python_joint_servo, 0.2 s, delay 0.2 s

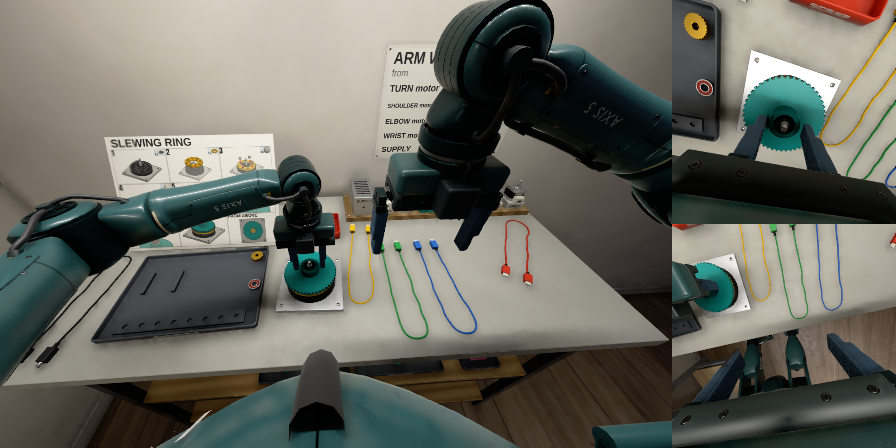R joints 95 39 -66 123 -71 110 -92, 327 -133 255, 0 0 -100, 0 -100 0, 110. L joints 79 21 -82 97 -99 95 -103, 439 37 85, 0 0 -100, 4 -100 0, 47. Torso joints 407. Base. Camera 113 -5 482, 75 -4 -66, -6 -100 0
right.servo_j([1.660, 0.684, -1.145, 2.151, -1.232, 1.927, -1.598])
right.gripper.move(0.110)
left.servo_j([1.384, 0.363, -1.434, 1.690, -1.735, 1.658, -1.794])
left.gripper.move(0.047)
torso.move(0.407)
base.move(0.000, 0.000, 0.000)

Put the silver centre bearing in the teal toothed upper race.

left.servo_j([1.410, 0.391, -1.399, 1.717, -1.703, 1.698, -1.610])
